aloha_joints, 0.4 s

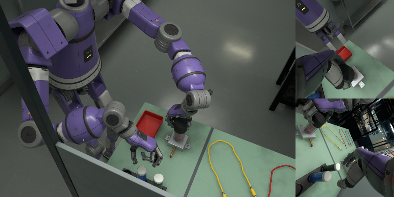R joints 40 42 -31 115 28 -78 1, 499 -223 207, 21 -34 -92, 86 52 0, 52, tips 15 13 124, 24 81 125, 6 81 125, -10 40 66. L joints 87 3 -89 42 94 -97 -141, 505 33 146, 26 0 -97, 97 -2 26, 52, tips 14 -15 124, 21 -82 126, 4 -83 125, -13 -76 122. Torso joints 523. Base. Camera 771 -612 1137, -36 53 -77, 82 58 1
[1.516, 0.045, -1.555, 0.738, 1.634, -1.692, -2.464, 0.54, 0.014, -0.015, 0.124, 0.021, -0.082, 0.126, 0.004, -0.083, 0.125, -0.013, -0.076, 0.122, 0.707, 0.729, -0.537, 2.007, 0.485, -1.363, 0.017, 0.55, 0.015, 0.013, 0.124, 0.024, 0.081, 0.125, 0.006, 0.081, 0.125, -0.010, 0.040, 0.066, 0.523, 0.000, 0.000, 0.000]

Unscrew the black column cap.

[1.477, 0.241, -1.479, 0.998, 1.705, -1.394, -1.495, 0.39, 0.017, -0.046, 0.117, 0.020, -0.060, 0.122, 0.004, -0.070, 0.123, -0.013, -0.075, 0.122, 0.707, 0.730, -0.536, 2.011, 0.485, -1.365, 0.018, 0.55, 0.015, 0.013, 0.124, 0.024, 0.081, 0.125, 0.007, 0.081, 0.125, -0.010, 0.040, 0.067, 0.523, 0.000, 0.000, 0.000]
